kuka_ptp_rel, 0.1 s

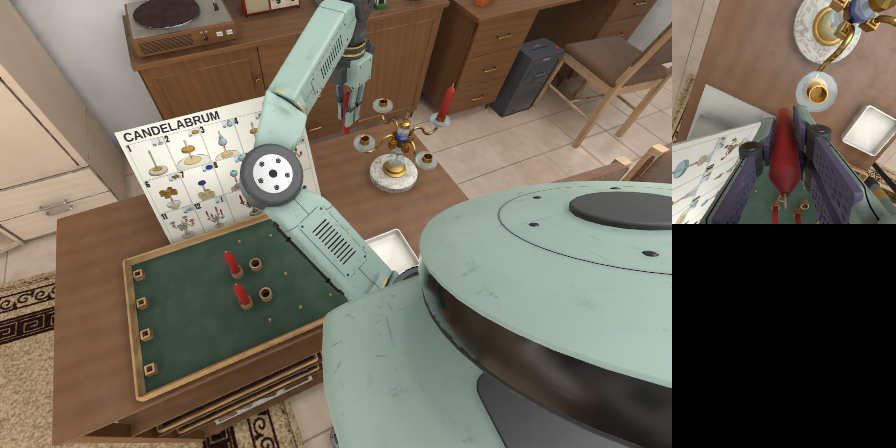R joints -43 120 73 80 60 110 10, 717 -42 251, -3 -1 -100, -84 -54 3, 17. Torso joints 615. Base. Camera 112 205 763, 52 -19 -83, -33 -94 2

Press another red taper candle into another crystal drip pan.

PTP_REL {A1 4.51, A2 0.41, A3 1.83, A4 -4.94, A5 0.96, A6 0.74, A7 0.87}
GRIP(11.6)
